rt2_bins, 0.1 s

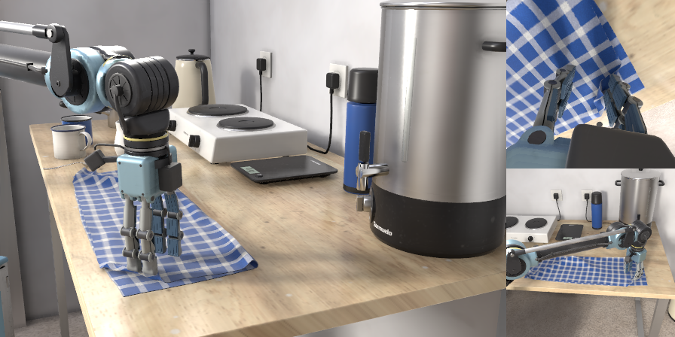R 1098 -229 911, 0 4 -100, -3 -100 -4, 56. Camera 1556 -955 1273, -36 89 -26, 93 38 0

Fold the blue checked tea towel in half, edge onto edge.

0 128 127 128 128 128 128 158
